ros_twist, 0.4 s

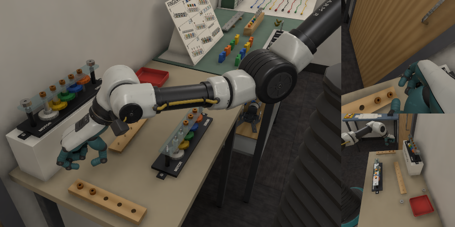R 660 -206 106, 0 0 -100, 100 -2 0, 14, tips 17 27 106, 17 67 108, 6 44 74, -10 41 66, -21 39 60. Base. Camera 605 302 608, -23 -77 -59, -96 28 0

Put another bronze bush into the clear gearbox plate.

twist: {linear: {x: 0.003, y: 0.000, z: -0.032}, angular: {x: 0.00, y: 0.00, z: 0.00}}
gripper: {position: 0.014}
thumb: {thumb_x: 0.000, thumb_y: 0.000, thumb_z: 0.000}
index: {index_x: 0.000, index_y: 0.000, index_z: 0.000}
middle: {middle_x: 0.000, middle_y: 0.000, middle_z: 0.000}
ring: {ring_x: 0.000, ring_y: 0.000, ring_z: 0.000}
little: {little_x: 0.000, little_y: 0.000, little_z: 0.000}
cmd_vel: {linear: {x: 0.000, y: 0.000}, angular: {z: 0.000}}
